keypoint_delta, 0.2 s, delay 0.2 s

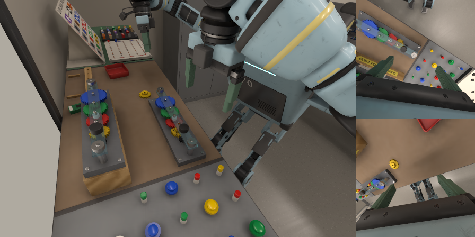R -118 307 807, 15 96 -26, -8 27 96, 110. L 79 233 354, 0 100 0, 63 0 -77, 110. Base. Camera 458, 3 66 75, 100 -5 0

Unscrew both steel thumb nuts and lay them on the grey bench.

R521504484507492494520499492 L500500500
